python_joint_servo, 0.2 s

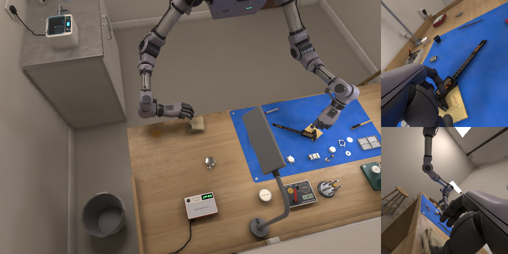R joints 6 43 78 122 -87 -100, 418 -326 57, 20 65 -73, 3 74 67, 44, tips 15 17 124, 23 76 125, 5 76 125, -13 76 122, -34 77 110. L joints 37 17 63 48 -83 -61, 615 330 40, 1 -2 -100, -58 82 -2, 23, tips 15 -20 108, 23 -72 109, 5 -44 74, -11 -40 66, -27 -38 59. Torso joints 520. Base. Camera 1087 -490 1178, -46 13 -88, 23 97 2
right.servo_j([0.100, 0.749, 1.359, 2.134, -1.525, -1.750])
right.gripper.move(0.044)
right.move_thumb(0.015, 0.017, 0.124)
right.move_index(0.023, 0.076, 0.125)
right.move_middle(0.005, 0.076, 0.125)
right.move_ring(-0.013, 0.076, 0.122)
right.move_little(-0.034, 0.077, 0.110)
left.servo_j([0.642, 0.303, 1.108, 0.830, -1.446, -1.072])
left.gripper.move(0.023)
left.move_thumb(0.015, -0.020, 0.108)
left.move_index(0.023, -0.072, 0.109)
left.move_middle(0.005, -0.044, 0.074)
left.move_ring(-0.011, -0.040, 0.066)
left.move_little(-0.027, -0.038, 0.059)
torso.move(0.520)
base.move(0.000, 0.000, 0.000)

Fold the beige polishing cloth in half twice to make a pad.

right.servo_j([0.160, 0.735, 1.288, 2.110, -1.570, -1.753])
right.move_thumb(0.015, 0.018, 0.124)
right.move_index(0.023, 0.075, 0.125)
right.move_ring(-0.014, 0.076, 0.122)
right.move_little(-0.034, 0.076, 0.110)
left.gripper.move(0.022)
left.move_middle(0.005, -0.043, 0.073)
left.move_little(-0.027, -0.038, 0.058)
